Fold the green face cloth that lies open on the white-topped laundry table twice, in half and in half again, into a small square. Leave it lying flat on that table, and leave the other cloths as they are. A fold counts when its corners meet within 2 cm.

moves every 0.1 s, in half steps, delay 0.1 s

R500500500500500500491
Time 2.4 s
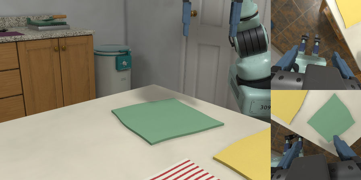C518 R543524408500600500401500511094e572469477 L628518407500600500401500511094e687467454

R500510506501494502500
R498524515499486502485
R495548528499476504500
R492570539498468507484
R491588546498462509500
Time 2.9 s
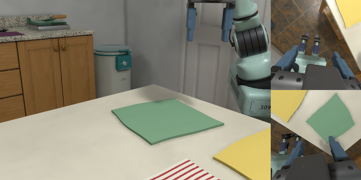C518 R542530411498600499400498501054e573467480 L628518407500600500401500511094e687467454

R492598548499458511485
R493606545499456511500
R494608541499454511500
R497610536499454511500
R497606530499456511500
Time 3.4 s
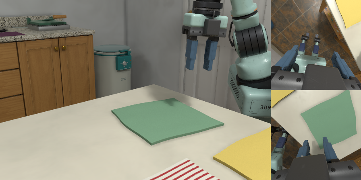C518 R540553420491600496406490468039e573466486 L628518408500600500401500511094e687467454

R499594521498462509500
R499580513498472507500
R500556506499482504500
hold
hold
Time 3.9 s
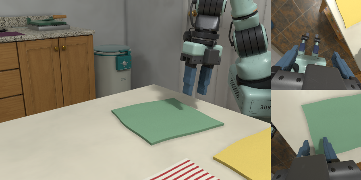C518 R540566422488599494412486454039e572467484 L628518408500600500401500511094e687467454

hold
hold
R501504502
R501518502
R501538504
R501554504
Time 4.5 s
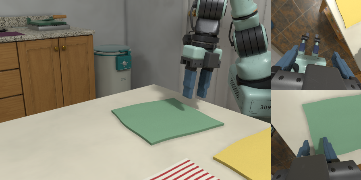C518 R540568423488599494413486454039e572467483 L628518408500600500401500511094e687467454

R501560502
R501554502
R500544500
R500528500
hold
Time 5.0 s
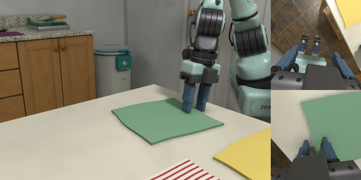C518 R540577423488599494413486454039e570469478 L628518408500600500401500511094e687467454

hold
R500516500500500500500
hold
hold
R498510499501500502494
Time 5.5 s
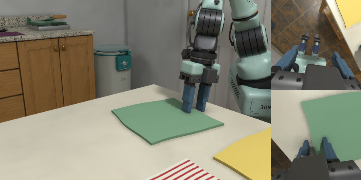C518 R540577423488599494412487454038e570469478 L628518408500600500401500511094e687467454

R495506497501500502488
R493506496
R488504493499500502494
R486502493
R488502495499500502493
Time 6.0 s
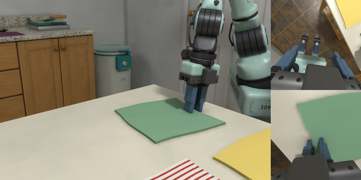C518 R539577423488599494413487453016e570470477 L628518408500600500401500511094e687467454

R490502494
R491500496500500500492
R493500496500500500492
R493502496500500500495
R493504496500500500495
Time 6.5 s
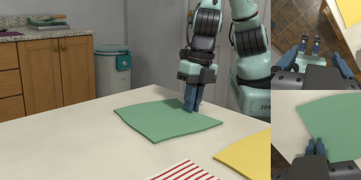C518 R538576422487599494413486454007e570470477 L628518408500600500401500511094e687467454

hold
R498506499
hold
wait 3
R495480497
R486454493501500496500
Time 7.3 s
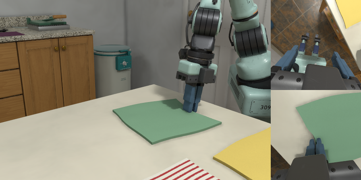C518 R537575422487599494413486454005e570470477 L628518408500600500401500511094e687467454

R469428485504498491500
R451418480505498488500
R435420471508498483500
R421430465508498483500
R409450462510498481500
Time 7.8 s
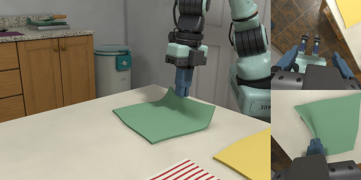C518 R526560417496600498412496452003e568471475 L628518408500600500401500511094e687467454

R402468457510496481500
R400492458510496481500
R400514458510496481500
R407542462509498485500
R419564467507498488500
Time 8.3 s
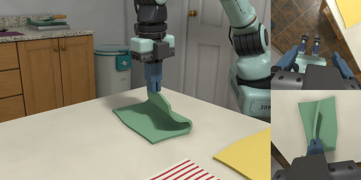C518 R508559409508600504413509451003e557488458 L628518408500600500401500511094e687467454

R444574477
R465570486
R484548494
R493526496
hold
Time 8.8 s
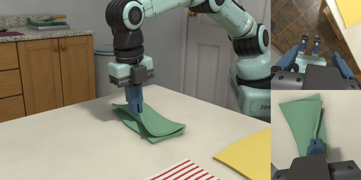C518 R501571406511599506414512450003e550503451 L628518408500600500401500511094e687467454

hold
hold
R500502500500500500516
hold
hold
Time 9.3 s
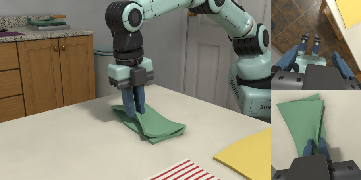C518 R501572406511599506414512450019e550503451 L628518408500600500401500511094e687467454

hold
R500500500500500500509
R498496501
R498490499500502500500
R499472496501508502500
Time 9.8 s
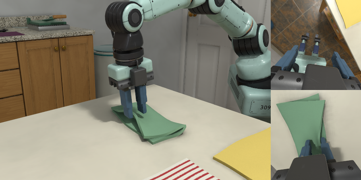C518 R501571406511599506414512450028e550503451 L628518408500600500401500511094e687467454

R504456491501520504505
R512448484502540508500
R519448477503560512503
R527458468504574514500
R532470463504582515503
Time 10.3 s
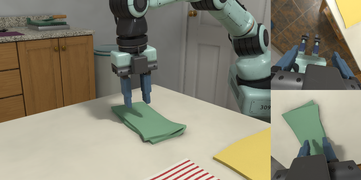C518 R503562403507600505403508476036e553499451 L628518408500600500401500511094e687467454

R536482457504584515500
R540492455504584515500
R541500452504584515500
R541508452504584515503
R538514455504586515500
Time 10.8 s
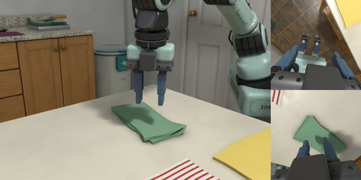C518 R511560394499600506406497533042e560497446 L628518408500600500401500511094e687467454

R535518458504586515500
R530520463504584515500
R524524471506582515500
R515522479504572514500
R512518489503560512500
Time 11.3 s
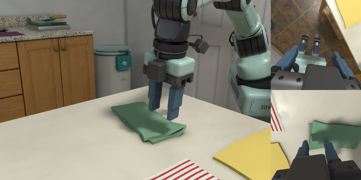C518 R516564387494599512439487578042e565501439 L628518407500600500401500511094e687467454

R505512495502538508500
R503506497501520504500
hold
hold
hold
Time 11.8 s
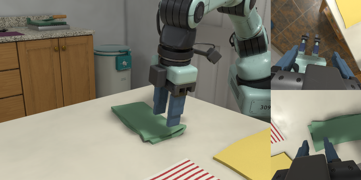C518 R517566386493599513453485587042e566502438 L628518408500600500401500511094e687467454

hold
R499516502
R499532504
R499548504
R499554502
R498548501
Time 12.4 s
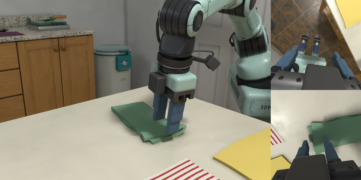C518 R517572387493599514453485587042e566503437 L628518408500600500401500511094e687467454

R500538500
R500524500
R501514502500500500492
R499506504502500501500
R496506507505500503486
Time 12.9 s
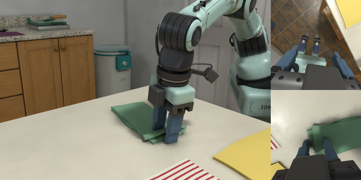C518 R516576387492599514453484587028e566504437 L628518408500600500401500511094e687467454

R494506510507500502500
R495506512507500504490
R493504512507500502500
R493506514505500503490
R491504515504500501490
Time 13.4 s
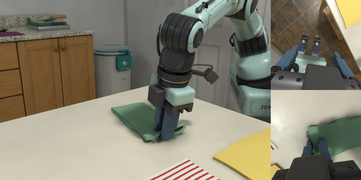C518 R516576389490598517454480586014e567505436 L628518408500600500401500511094e687467454

R491504515502500501493
R493502512502500499493
R494506510502500499495
R495506505502500499495
R497508505
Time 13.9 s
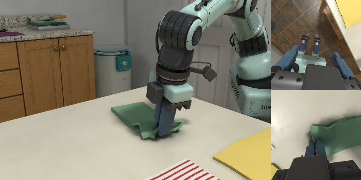C518 R515575390490598518454479586008e567504437 L628518408500600500401500511094e687467454

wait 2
R494484510497502497500
R491456515495502495500
R483428529485502489500
R478412541474500486500
R469410558464500482500
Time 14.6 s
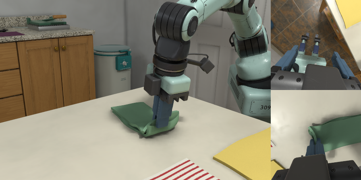C518 R513567393494599512454487588005e565497442 L628518407500600500401500511094e687467454

R468422566460500480500
R463442572457500476500
R461458572457500476500
R461476574455500477500
R461490574455500477500
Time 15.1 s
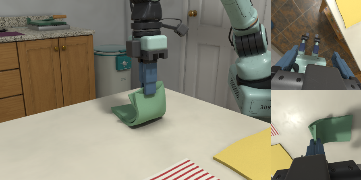C518 R506555407509598483454519587005e559484461 L628518407500600500401500511094e687467454

R461506574455500477500
R461524572455500477500
R464548567457500476500
R466568560460500480500
R477576545469500485500
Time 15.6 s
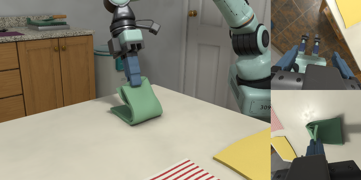C518 R499559419523588458459548577005e551486471 L628518408500600500401500511094e687467454

R485572529481502490500
R493550514
R498528507
R499512502498500499500
hold
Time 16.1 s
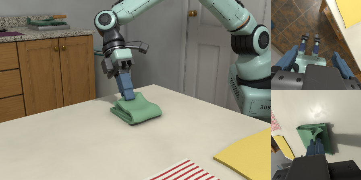C518 R497570424527581448462558572005e546491472 L628518407500600500401500511094e687467454

R500502500
hold
R501500502500500500510
R499500504500500500509
R496498507500500500505
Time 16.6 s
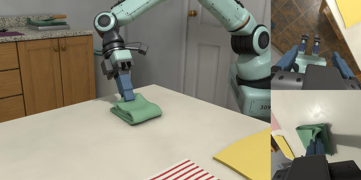C518 R497570424528581448462559571014e546491472 L628518407500600500401500511094e687467454

R493494514
R489492520502500501500
R488482526505500503500
R487474528512500505505
R490466525521500511500
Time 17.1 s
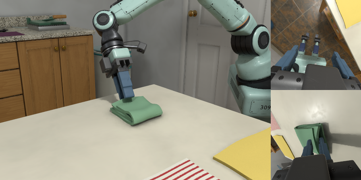C518 R495569428527582449462558572026e546490473 L628518408500600500401500511094e687467454

R494462518531500517524
R500462508539500521500
R504464499543500522523
R508470490543500524500
R512474482541500524512
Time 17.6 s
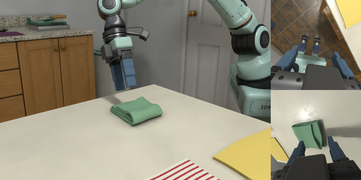C518 R494562430517594469456535583073e553484471 L628518408500600500401500511094e687467454

R513482480537500521500
R513488478529500517500
R506494484520500511500
R504498491
hold
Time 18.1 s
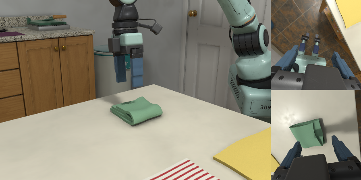C518 R497559427505599490453511588085e558482467 L628518407500600500401500511094e687467454

hold
hold
R494510485499500498493
R488520470497500497478
R480536456495500495500
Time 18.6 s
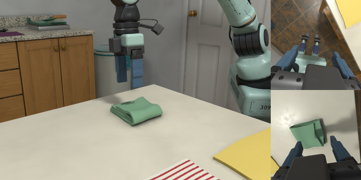C518 R496560425505599490453511588063e557483465 L628518408500600500401500511094e687467454

R479548450493500496500
R483558457
R488560470
R492554484498500499500e489530480
R496544493e494520485
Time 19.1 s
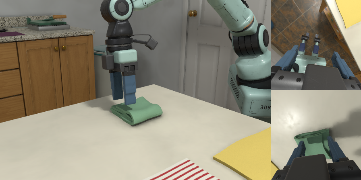C518 R493570417507599487454515587063e552492460 L628518408500600500401500511094e687467454

R499528496498500501500
R500516500498500501492
R499506502
R496502507498500499490
R494502510495500497492
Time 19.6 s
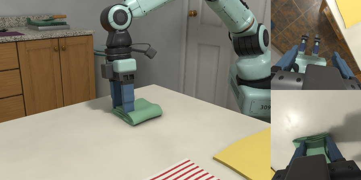C518 R493573417507599486454516587052e551493459 L628518408500600500401500511094e687467454

R495500512493500498490
R495500512493500496500
R495500512491500496492
R494502510490500494500
R494500510488500495497
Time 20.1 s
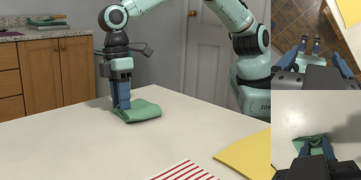C518 R492573419510598481454522586034e550493461 L628518408500600500401500511094e687467454

R496500507488500493500
R497498505485500491500
R497498503488500493500
hold
R500500500
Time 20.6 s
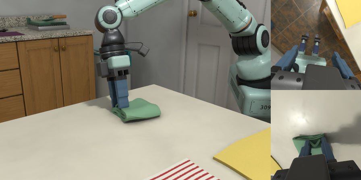C518 R491573421514595473455530584031e548493464 L628518408500600500401500511094e687467454

hold
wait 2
R503478505
R507452513502500501520
R517424527512500507500
R525406539524500514540
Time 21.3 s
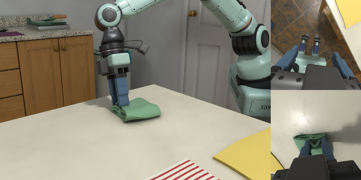C518 R491569422514595473455530584050e550490465 L628518407500600500401500511094e687467454

R531398548534500518526
R531400550538500519514
R525412541534500518500
R515430527528500513500
R508454514519500510500
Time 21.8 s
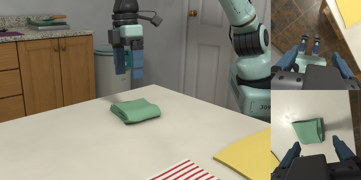C518 R497550430503600494453507588090e560478470 L628518408500600500401500511094e687467454

hold
hold
hold
hold
hold
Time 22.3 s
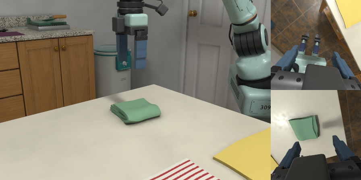C518 R498546431500600500453500588090e561478470 L628518408500600500401500511094e687467454

hold
hold
hold
hold
hold
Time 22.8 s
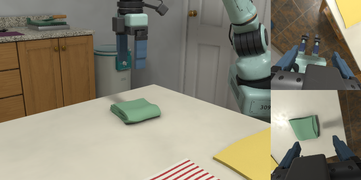C518 R498546431500600500453500588090e561478469 L628518408500600500401500511094e687467454

hold
hold
hold
hold
hold
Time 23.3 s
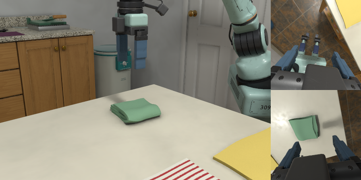C518 R498546431500600500453500588090e561478469 L628518408500600500401500511094e687467454

done
